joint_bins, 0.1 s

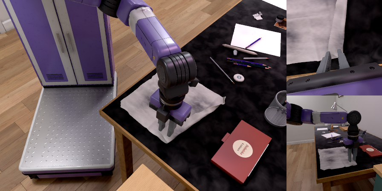R joints 67 -65 -88 92 -65 -89 60, 519 482 784, 0 0 -100, 65 76 0, 22. Torso joints 408. Camera 920 382 1436, -64 4 -77, 5 100 1

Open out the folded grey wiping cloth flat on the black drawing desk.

128 128 128 129 128 128 127 51 128
